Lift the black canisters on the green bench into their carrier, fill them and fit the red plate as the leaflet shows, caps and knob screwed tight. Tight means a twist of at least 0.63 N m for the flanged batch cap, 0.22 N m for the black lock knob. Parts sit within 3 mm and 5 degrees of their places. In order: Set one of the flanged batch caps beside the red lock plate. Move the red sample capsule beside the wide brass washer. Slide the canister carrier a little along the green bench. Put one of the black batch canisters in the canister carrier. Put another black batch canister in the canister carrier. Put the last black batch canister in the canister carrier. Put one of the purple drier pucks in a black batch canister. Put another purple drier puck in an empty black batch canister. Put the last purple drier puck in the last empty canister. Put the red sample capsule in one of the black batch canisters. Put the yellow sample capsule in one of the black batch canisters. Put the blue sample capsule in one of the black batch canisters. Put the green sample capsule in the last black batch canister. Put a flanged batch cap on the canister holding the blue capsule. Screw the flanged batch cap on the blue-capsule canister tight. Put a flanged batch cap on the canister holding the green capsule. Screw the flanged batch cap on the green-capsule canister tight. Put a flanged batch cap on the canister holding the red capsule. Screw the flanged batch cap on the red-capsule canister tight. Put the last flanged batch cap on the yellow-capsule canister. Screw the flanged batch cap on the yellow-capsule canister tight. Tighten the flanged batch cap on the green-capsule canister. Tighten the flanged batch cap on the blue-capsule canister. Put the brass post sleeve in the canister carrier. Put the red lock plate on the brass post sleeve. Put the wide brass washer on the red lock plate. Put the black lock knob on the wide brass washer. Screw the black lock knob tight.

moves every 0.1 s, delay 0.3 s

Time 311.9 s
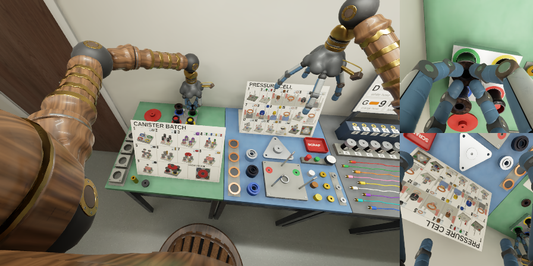C555 R605619385500600500405500531195t500390679i609500679m500609679r391500679e641589295 L488690434500600500584500446021t500520679i520500679m500479679r480500679e418576369

L499507499500538500500i500499500e508506501
L500507499500547500500e506509500
L500507498500547500500i501500501e505510500
L500507498500532500500m502499501r499499501e505507500
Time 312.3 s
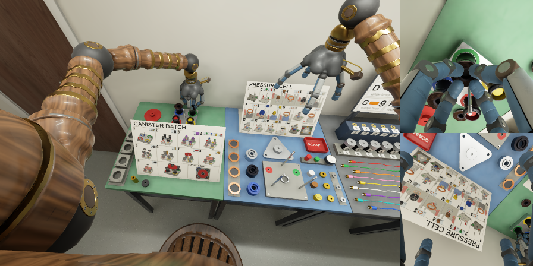C555 R605619385500600500405500531195t500390679i609500679m500609679r391500679e641589296 L488691435500600500592500460020t500519678i520500678m499480679r481500679e418576370

L500507499500513500500t500502501r498499501e505508500
Li502500501
hold
L500507498500502500500t500502502m503498501
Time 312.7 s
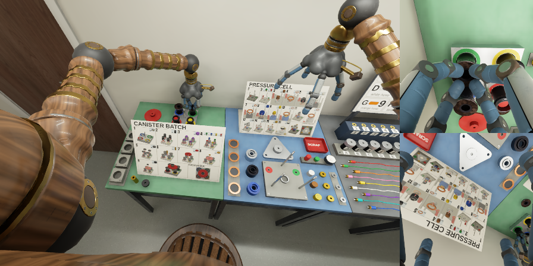C555 R605619385500600500405500531195t500390679i609500679m500609679r391500679e641590296 L488691435499600500558500418019t500519678i519500678m499481678r481501678e418577370

L500507498500517500500
L500507498500536500500t500503502i503500502r498498501e505508500
L499507499500546500500e505507500
L499507499500548500500i503501502m501497501r498498501e505508500
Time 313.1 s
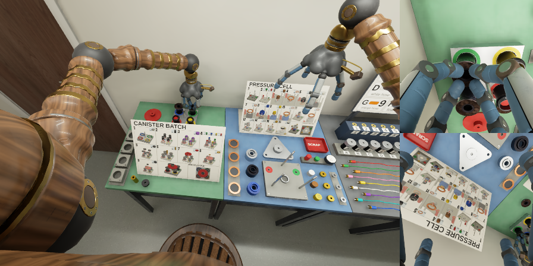C555 R605619385500600500405500531195t500390679i609500679m500609679r391500679e641589296 L488691435499600500554500416019t500519678i519499678m500481678r480501678e418577370

L499507499500548500500t500504502i504501502e505508500
L499507499500548500500t500504502e505508500
L499507498500548500500t500504502m500497502e503508499
L499507498501548500500i505500502e503508500
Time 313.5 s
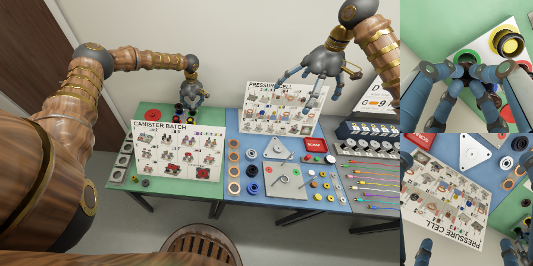C555 R605619385500600500405500531195t500390679i609500679m500609679r391500679e641589296 L488691435500600500489500401019t500519678i519500678m501480678r480500679e418577370

L499507499501548500500e504507500
L499507499500548500500e505508500
L499507499500548500500e505508500
L499507499500547499500m499497502e502508499
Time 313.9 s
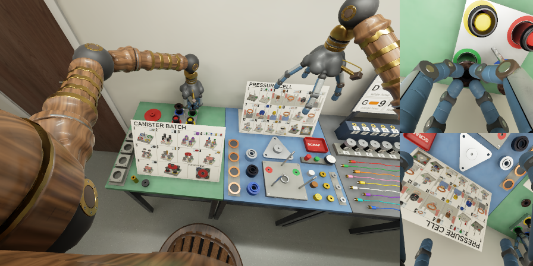C555 R605619385500600500405500531195t500390679i609500679m500609679r391500679e641589296 L488691435500600500426500433020t500520679i519500679m501480679r480499679e418578370

L499507499500547499500e502508499
L500507499500548500500m498496502r498500502e504508499
L500507499500548500500i504499502e506507500
L500507499500548499500e503507499
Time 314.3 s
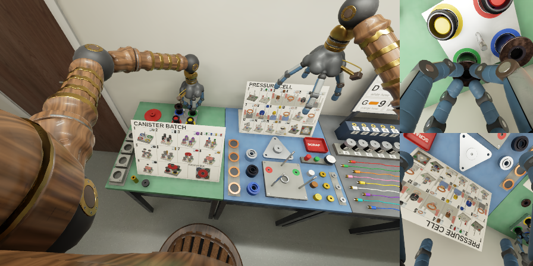C555 R605619385500600500405500531195t500390679i609500679m500609679r391500679e641589296 L488691435500600500400500498020t500520679i520501679m501480679r480499679e417578370

L500506498500548499500e504507500
L500504498500548500500m498496501r497500501e503506499
L500502498501530500500e504505501
L500500498500492499500i503501501r496500501
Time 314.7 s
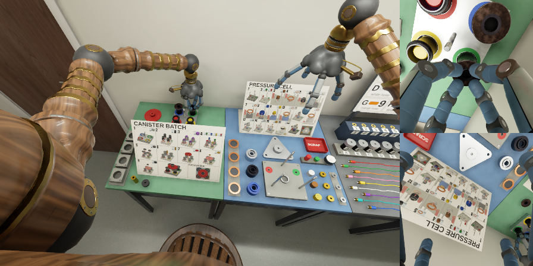C555 R605619385500600500405500531195t500390679i609500679m500609679r391500679e641589296 L488691435500600500424500565021t500520679i521499679m501480679r481500679e417578369

L500498499500464499500t500503501e504502501
L500498498500455500500i501501501m500501500r500500499
L500498498500453500500t500501500i499500500m501503499r502500499e504502500
L499499498500453500500t500498499i497500499
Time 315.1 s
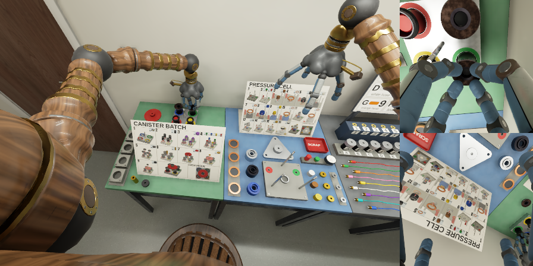C555 R605619385500600500405500531195t500390679i609500679m500609679r391500679e641589295 L488691434500600500435500576025t500522680i523500680m499477680r478500680e417578369

L500499499500454500500t500497499e506501501
L500500499500454500500
L500499499500454500500e506502501
L500499498500453500500
